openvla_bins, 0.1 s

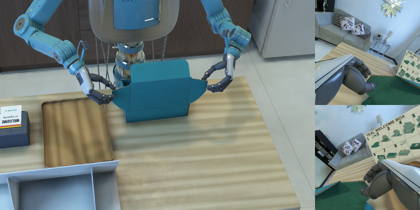R -166 -46 1718, 88 31 35, -10 86 -50, 22, tips 16 30 124, 21 65 125, 4 68 125. L 187 -84 1781, -86 50 5, -44 -80 42, 24, tips 15 -28 123, 21 -67 125, 4 -67 125. Base. Camera 2222, 5 -68 -73

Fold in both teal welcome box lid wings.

131 129 130 128 128 128 27 128 136 126 128 122 126 128 125 127 125 129 128 128 128 128 35 129 119 126 128 133 127 128 131 127 128 128 128
